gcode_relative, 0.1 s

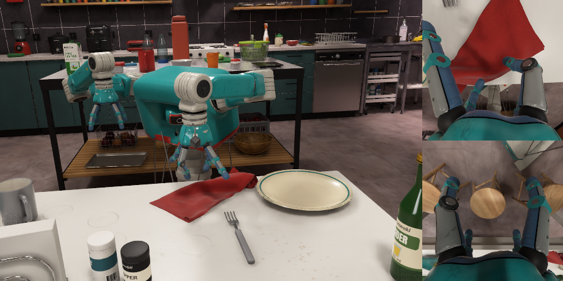R 448 9 101, 0 0 -100, 0 100 0, 126, tips 0 -73 123, 72 0 123, 0 72 123, -72 0 123. L 554 516 74, -1 -1 -100, 100 -6 -1, 50, tips 0 31 123, 96 0 108, 0 -31 123, -92 0 112. Camera 1182 1079 426, -74 -60 -31, -63 78 -3

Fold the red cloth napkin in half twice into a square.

T2 G91 G1 X2.9 Y-0.7 Z-11.8 A0.0 B0.0 C0.0 S50.2
